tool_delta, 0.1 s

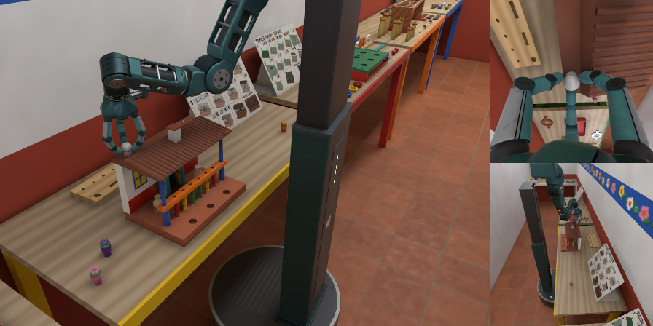R -324 535 956, 0 100 0, 41 0 -91, 32, tips 0 -24 152, 21 12 153, -21 12 153. Base. Camera 774, 0 53 85, 100 0 0

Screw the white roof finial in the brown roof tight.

R501500501500500479501t500500500i500500500m500500500 B500500500
